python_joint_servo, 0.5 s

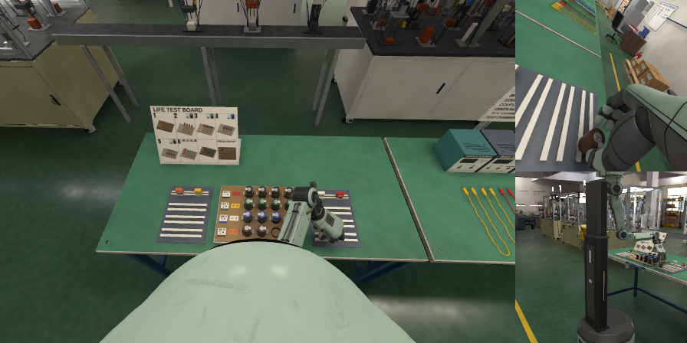R joints 22 6 87 -37 -94 91, 435 -278 74, 0 0 -100, -43 -90 -1, 45, tips 20 24 148, 31 88 150, 8 88 149, -14 48 79. Torso joints 809. Base. Head 0 55. Camera 102 0 978, 57 0 -82, 0 -100 0
arm.servo_j([0.388, 0.100, 1.526, -0.642, -1.648, 1.585])
arm.gripper.move(0.045)
arm.move_thumb(0.020, 0.024, 0.148)
arm.move_index(0.031, 0.088, 0.150)
arm.move_middle(0.008, 0.088, 0.149)
arm.move_ring(-0.014, 0.048, 0.079)
torso.move(0.809)
base.move(0.000, 0.000, 0.000)
head.move(0.000, 0.960)

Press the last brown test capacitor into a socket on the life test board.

arm.servo_j([0.388, 0.103, 1.474, -0.640, -1.607, 1.615])
arm.move_ring(-0.014, 0.048, 0.080)
base.move(0.000, 0.000, 0.001)
